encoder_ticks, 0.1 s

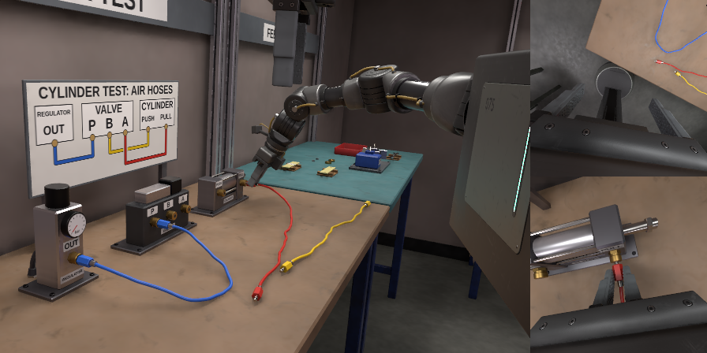R joints 102 70 -124 54 -44 15 -82, 555 -762 70, 46 -11 -88, -25 -97 0, 16. L joints 143 6 -96 101 -78 52 -172, 384 32 398, 0 0 -100, 0 -100 0, 110. Torso joints 731. Camera 324 579 403, 14 -96 -23, -99 -16 6
3209,2842,632,2662,1550,2220,1115,16,3681,2122,955,3201,1163,2640,89,110,731

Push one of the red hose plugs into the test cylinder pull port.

3189,2819,635,2623,1573,2237,1119,0,3679,2118,949,3193,1163,2640,82,110,731
